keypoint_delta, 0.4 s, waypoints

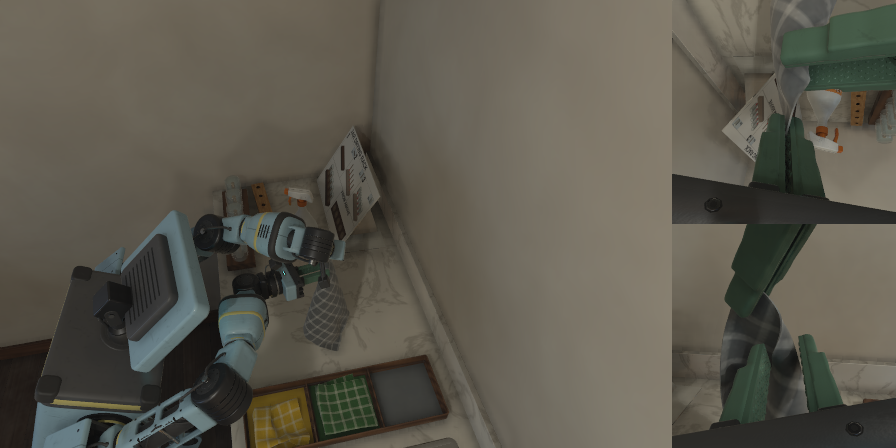R -28 1048 860, 92 6 39, 39 -17 -90, 24. L -17 1006 889, 10 79 60, -99 0 16, 2. Base. Camera 1396, 1 71 70, 100 -1 0

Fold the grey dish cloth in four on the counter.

R500501504495502509503498489 L500500500504500499495500501 B500500500
